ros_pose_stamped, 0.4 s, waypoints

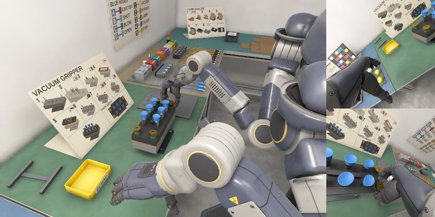R 464 -108 935, 0 1 -100, 91 -41 -1, 36, tips 16 21 124, 24 72 125, 6 72 125, -10 40 66, -22 39 59. L 335 357 1000, 0 0 -100, -100 0 0, 96, tips 15 12 123, 21 -106 124, 4 -106 125, -13 -107 122, -28 -104 102. Base. Camera 210 572 1411, 32 -75 -57, -92 -40 0
right_pose: {position: {x: 0.4645, y: -0.1077, z: 0.9351}, orientation: {x: -0.838, y: -0.545, z: 0.000, w: 0.004}}
right_gripper: {position: 0.0356}
right_thumb: {thumb_x: 0.0157, thumb_y: 0.0211, thumb_z: 0.1245}
right_index: {index_x: 0.0243, index_y: 0.0716, index_z: 0.1251}
right_middle: {middle_x: 0.0058, middle_y: 0.0719, middle_z: 0.1254}
right_ring: {ring_x: -0.0103, ring_y: 0.0401, ring_z: 0.0659}
right_little: {little_x: -0.0217, little_y: 0.0390, little_z: 0.0592}
left_pose: {position: {x: 0.3347, y: 0.3569, z: 0.9995}, orientation: {x: 0.707, y: -0.707, z: 0.000, w: 0.002}}
left_gripper: {position: 0.0960}
left_thumb: {thumb_x: 0.0150, thumb_y: 0.0120, thumb_z: 0.1231}
left_index: {index_x: 0.0211, index_y: -0.1056, index_z: 0.1242}
left_middle: {middle_x: 0.0040, middle_y: -0.1062, middle_z: 0.1253}
left_ring: {ring_x: -0.0126, ring_y: -0.1069, ring_z: 0.1215}
left_little: {little_x: -0.0282, little_y: -0.1044, little_z: 0.1022}
base: {forward: 0.0000, left: 0.0000, turn_left: 0.000}

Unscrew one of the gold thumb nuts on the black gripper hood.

right_pose: {position: {x: 0.4655, y: -0.1082, z: 0.9359}, orientation: {x: -0.956, y: -0.294, z: 0.000, w: -0.002}}
right_thumb: {thumb_x: 0.0159, thumb_y: 0.0210, thumb_z: 0.1245}
right_index: {index_x: 0.0243, index_y: 0.0716, index_z: 0.1250}
right_middle: {middle_x: 0.0058, middle_y: 0.0713, middle_z: 0.1252}
right_ring: {ring_x: -0.0104, ring_y: 0.0407, ring_z: 0.0659}
right_little: {little_x: -0.0215, little_y: 0.0393, little_z: 0.0584}
left_pose: {position: {x: 0.3351, y: 0.3567, z: 0.9994}, orientation: {x: 0.707, y: -0.707, z: 0.000, w: 0.002}}
base: {forward: -0.0001, left: -0.0001, turn_left: 0.000}
